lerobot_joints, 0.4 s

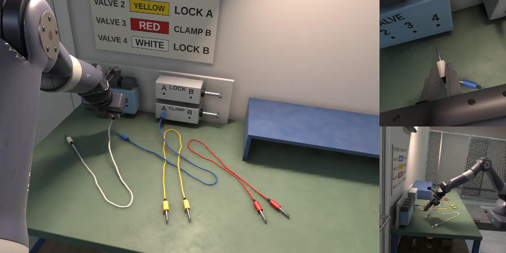R joints -14 55 64 -13 26 20, 737 144 70, 59 4 -81, 7 -100 0, 12. Torso joints 516. Base. Camera 33 -210 555, 82 13 -56, 19 -98 6
{"j1.pos": -13.7, "j2.pos": 55.4, "j3.pos": 63.8, "j4.pos": -12.9, "j5.pos": 25.6, "j6.pos": 19.8, "grip.pos": 11, "t1.pos": 515.6, "forward.pos": 0.0, "left.pos": 0.0, "turn_left.pos": 0.0}

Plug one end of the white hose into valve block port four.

{"j1.pos": -13.5, "j2.pos": 59.6, "j3.pos": 57.3, "j4.pos": -15.4, "j5.pos": 28.3, "j6.pos": 24.6, "grip.pos": 0, "t1.pos": 515.7, "forward.pos": 0.2, "left.pos": 0.0, "turn_left.pos": 0.0}
